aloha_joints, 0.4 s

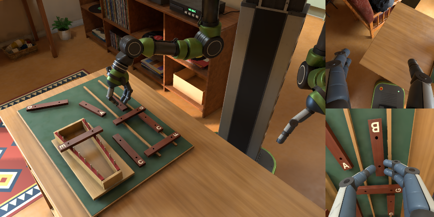R joints 37 -11 116 13 -66 161, 398 -430 43, 2 -1 -100, -95 33 -2, 17, tips 0 -18 145, 12 16 147, -12 16 147. L joints 20 -4 137 49 -103 88, 491 260 237, 59 6 -81, 10 -100 0, 126, tips 0 75 145, 12 -74 147, -12 -74 147. Torso joints 643. Base. Camera 1075 168 752, -66 -38 -65, -50 86 0
[0.344, -0.061, 2.393, 0.853, -1.795, 1.528, 1.00, 0.000, 0.075, 0.145, 0.012, -0.074, 0.147, -0.012, -0.074, 0.147, 0.644, -0.189, 2.032, 0.220, -1.155, 2.811, 0.13, 0.000, -0.018, 0.145, 0.012, 0.016, 0.147, -0.012, 0.016, 0.147, 0.643, 0.000, 0.000, 0.000]

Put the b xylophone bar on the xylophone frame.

[0.344, -0.062, 2.393, 0.852, -1.794, 1.528, 1.00, 0.000, 0.075, 0.145, 0.012, -0.074, 0.147, -0.012, -0.074, 0.147, 0.643, -0.192, 2.012, 0.222, -1.132, 2.806, 0.13, 0.000, -0.018, 0.145, 0.012, 0.017, 0.146, -0.012, 0.017, 0.146, 0.643, 0.000, 0.000, 0.000]
